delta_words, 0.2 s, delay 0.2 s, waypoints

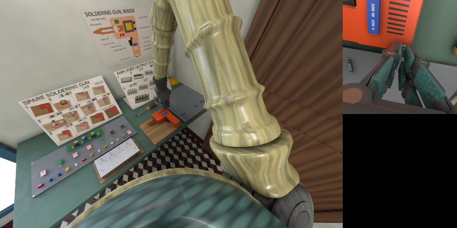R -40 582 630, 12 99 7, -57 1 82, 8. Base. Head -27 47. Camera 1454, 0 73 68, 100 0 0

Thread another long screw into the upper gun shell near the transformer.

R right 4 down 3 near 15 cw 50 tipright 1 close 8 B500500500 E501500
